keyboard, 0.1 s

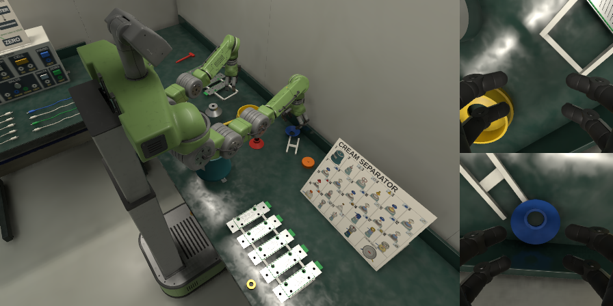R 299 1056 1072, 7 100 6, -65 0 76, 57, tips 18 -36 137, 18 36 137, -18 36 137, -18 -36 137. L -12 1024 1334, 0 100 0, 14 0 99, 57, tips 19 37 137, 18 -37 137, -18 -37 137, -18 36 137. Base. Camera 1919, -2 77 64, 100 2 0

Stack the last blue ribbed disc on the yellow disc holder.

R> f4 L> f3
